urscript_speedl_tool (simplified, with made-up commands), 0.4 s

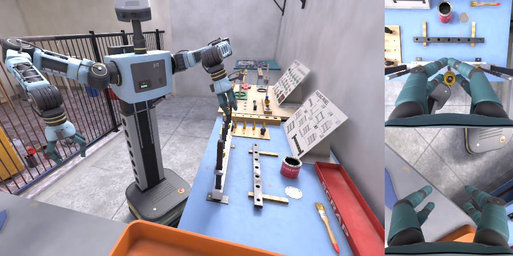R -459 396 556, 0 100 0, 85 0 53, 59, tips 19 -38 131, 19 37 131, -19 37 131, -19 -37 131. L 152 300 726, 37 92 -11, -26 -1 -97, 0, tips 19 4 130, 19 -7 131, -19 -17 131, -19 20 131. Base. Camera 618, -1 47 88, 100 3 0

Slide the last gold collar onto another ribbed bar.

right: speedl(in_tool([0.000, 0.000, 0.000, 0.00, 0.00, 0.00]), a=5)
right: rq_move(120)
right: set_thumb([0.000, 0.000, 0.000])
right: set_index([0.000, 0.000, 0.000])
right: set_middle([0.000, 0.000, 0.000])
right: set_ring([0.000, 0.000, 0.000])
left: speedl(in_tool([-0.035, -0.001, 0.057, 0.01, 0.60, 0.00]), a=5)
left: rq_move(255)
left: set_thumb([0.000, 0.000, 0.000])
left: set_index([0.000, 0.000, 0.000])
left: set_middle([0.000, 0.000, 0.000])
left: set_ring([0.000, 0.000, 0.000])
set_base([0.000, 0.000, 0.000])
